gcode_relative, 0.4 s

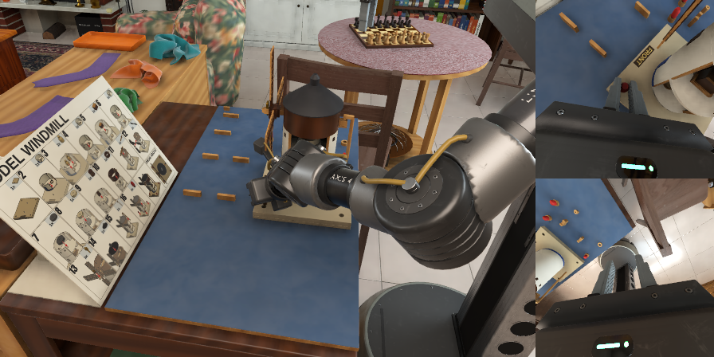R 361 -357 315, -1 1 -100, -39 -92 0, 37. L 550 115 70, 35 -57 -75, -85 -53 0, 14. Base. Camera 426 811 661, 13 -78 -61, -98 -18 1

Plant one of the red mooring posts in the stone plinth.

T2 G91 G1 X1.1 Y0.2 Z-2.2 A0.0 B0.0 C0.0 S0.0
